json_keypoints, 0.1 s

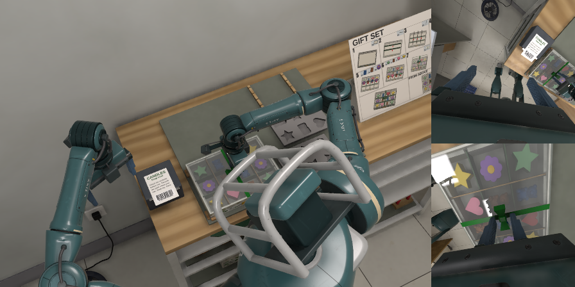R 413 -198 929, 0 0 -100, 94 -34 0, 30. L 477 158 1189, 0 0 -100, 0 -100 0, 110. Base. Camera -156 323 2147, 46 -36 -81, -69 -72 -7
{"right": {"points": [412.6, -197.7, 1049.4, 389.0, -189.0, 929.4, 436.2, -206.2, 929.4]}, "left": {"points": [477.3, 158.3, 1308.9, 477.5, 93.2, 1188.9, 477.3, 223.2, 1188.8]}, "base": [0.0, 0.0, 0.000]}

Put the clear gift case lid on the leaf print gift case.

{"right": {"points": [412.5, -196.7, 1074.4, 388.7, -188.0, 954.5, 435.9, -205.2, 954.4]}, "left": {"points": [477.2, 158.4, 1308.9, 477.4, 93.3, 1189.0, 477.2, 223.3, 1188.8]}}
